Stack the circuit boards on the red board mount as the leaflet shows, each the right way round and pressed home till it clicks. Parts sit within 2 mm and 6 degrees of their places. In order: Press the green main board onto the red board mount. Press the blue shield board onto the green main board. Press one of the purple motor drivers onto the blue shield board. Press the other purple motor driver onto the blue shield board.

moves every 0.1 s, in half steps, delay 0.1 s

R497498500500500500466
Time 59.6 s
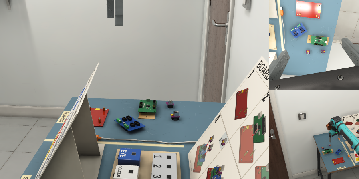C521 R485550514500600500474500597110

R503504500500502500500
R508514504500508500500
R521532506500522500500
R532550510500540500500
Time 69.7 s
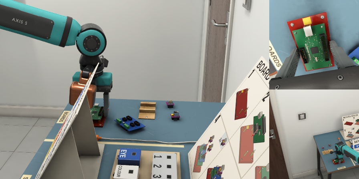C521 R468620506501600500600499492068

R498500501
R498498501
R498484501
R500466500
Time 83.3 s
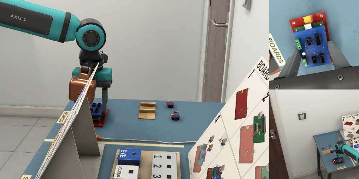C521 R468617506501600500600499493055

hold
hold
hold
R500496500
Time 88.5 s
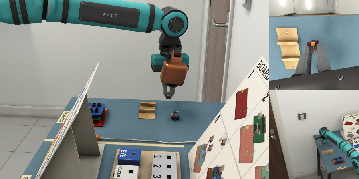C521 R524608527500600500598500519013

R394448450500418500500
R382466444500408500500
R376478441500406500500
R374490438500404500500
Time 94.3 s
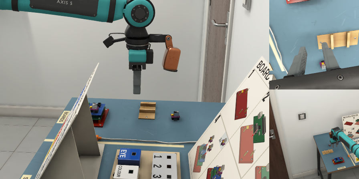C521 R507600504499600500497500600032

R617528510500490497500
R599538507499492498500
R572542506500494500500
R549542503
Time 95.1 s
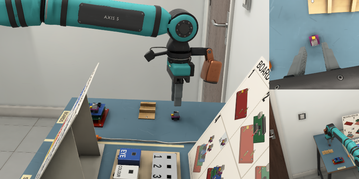C521 R531610505499600500490500599032

R498500501
hold
R498498501
hold
R498502501
R498510501500498500500
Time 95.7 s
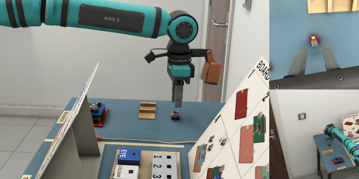C521 R531611505500600500490500599032

R498522501
R498532501
R498534501499498498500
R498532501
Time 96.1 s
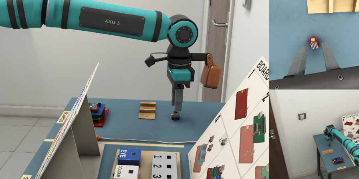C521 R531616505499600500489500599032

R498524501
R497518500
hold
hold
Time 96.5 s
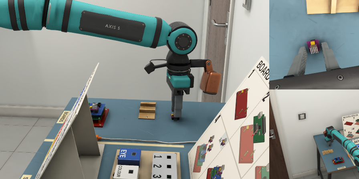C521 R531619505500600500488500599032

hold
R498498501500500500475
hold
hold
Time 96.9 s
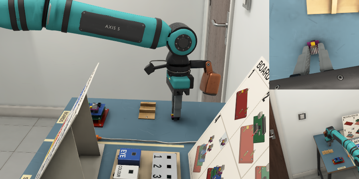C521 R531619505500600500488500599013

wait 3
R497484500
R496468501
R486442501
R468422503502502499500
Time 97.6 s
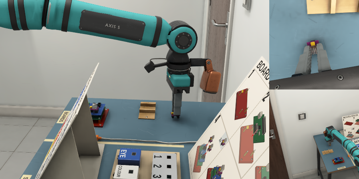C521 R531616506500600500488500599013

R440412505500506500500
R411414508500508500500
R384432510500512500500
R367454511500514500500
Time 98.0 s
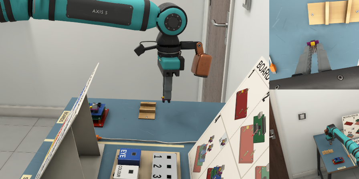C521 R519603507500600500492500600013

R357472512500516500500
R354486514501516502500
R352498513501514502500
R355506513501514502500
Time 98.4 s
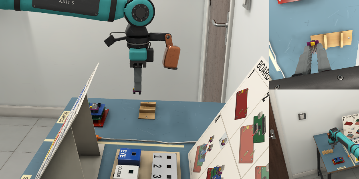C521 R496600509500600500501500600013

R364518511500512500500
R381526510500510500500
R407532507
R433534506
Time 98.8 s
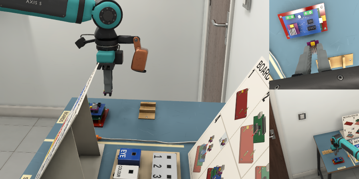C521 R476604511501600500507500600013

R460530505
R478522502
hold
hold
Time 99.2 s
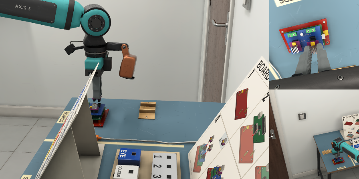C521 R471608511500600500507500600013

hold
R497498500
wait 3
R497500500
R497504500
R497508500
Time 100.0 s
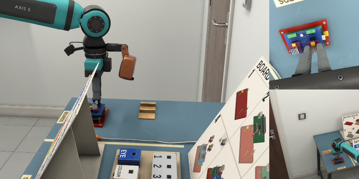C521 R470608511500600500507500600013

R497512500
R499514498
R499514498
R499514498
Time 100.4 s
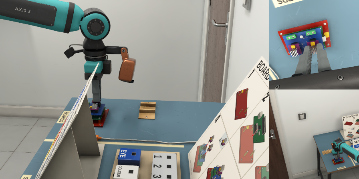C521 R470611511500600500507500600013

R498512501
R497514500
R498518501
R498522501
